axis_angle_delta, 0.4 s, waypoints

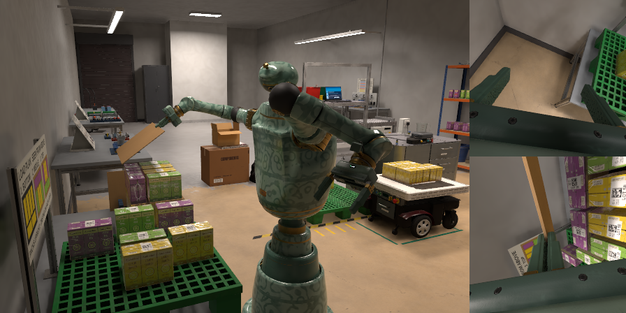R 483 -606 584, 82 0 -57, -57 -1 -82, 3. L 220 560 514, 74 16 -66, 21 -98 0, 110. Base. Camera 807 1282 838, -37 -90 -22, -93 38 0

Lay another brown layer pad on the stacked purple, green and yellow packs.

right position: 0.0 -0.1 0.0; rotation: 0.72 -0.67 0.16 0.1; gripper: 0.0
left position: 0.0 -0.1 0.1; rotation: 0.96 -0.15 0.24 0.1
base: -0.1 1.6 -0.6
